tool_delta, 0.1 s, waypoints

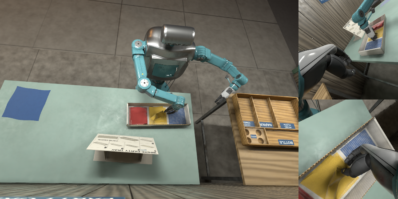R 300 1237 475, -63 77 -12, 76 64 14, 20, tips 15 29 124, 21 64 125, 4 64 125. L 671 1085 529, -19 96 -20, 65 28 71, 27, tips 15 -26 124, 21 -68 125, 4 -68 125. Base. Camera 2076, 11 90 42, 99 -13 0

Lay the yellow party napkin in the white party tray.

R496502472485507511501t500500500i500500500m500501500 L500500499500500498500t500500500i500499499m501500501 B500500500
